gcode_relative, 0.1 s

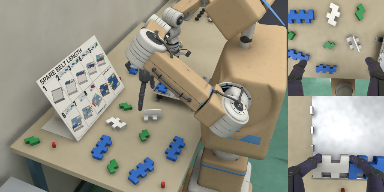R 319 -325 926, -14 2 -99, 8 100 1, 59, tips 0 -39 145, 0 37 146. L 344 39 1051, 0 0 -100, 0 -100 0, 126, tips 0 75 146, 0 -74 147. Base. Camera 20 990 1830, 26 -75 -61, -94 -33 0

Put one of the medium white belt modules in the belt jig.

T1 G91 G1 X0.0 Y0.0 Z1.0 A0.0 B0.0 C0.0 S66.3
T1 M100 (index) 0.0 1.2 0.0
